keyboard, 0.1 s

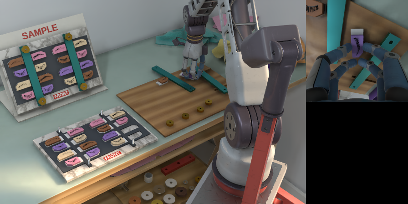R 206 1019 1589, 6 100 -3, 49 0 87, 19, tips 19 -16 147, 18 19 146, -18 9 143, -18 -7 143. Base. Camera 1051, 3 59 81, 100 -5 0

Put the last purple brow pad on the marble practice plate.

> a6 r14 s9 k1 q4 x15 thumb 0 -2 0 index 0 2 0 middle 0 3 0 ring 0 -2 0
